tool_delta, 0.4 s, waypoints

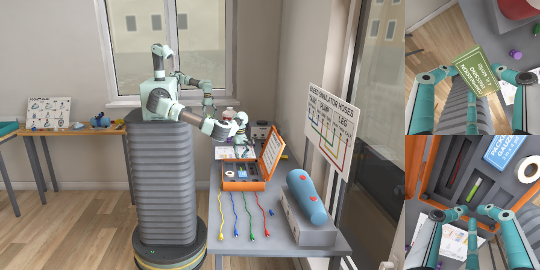R 206 721 1520, 0 100 0, -100 0 4, 21, tips 0 -18 147, 16 9 147, -16 10 147. L 23 623 2080, 0 100 0, 100 0 4, 66, tips 0 47 147, 32 -20 146, -32 -21 146. Base. Camera 828, -1 35 93, 100 3 0

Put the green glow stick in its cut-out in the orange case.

R630526476500500500501t500500500i500500500m500500500 L350537521500500502485t500489499i500506499m502508499 B500500500
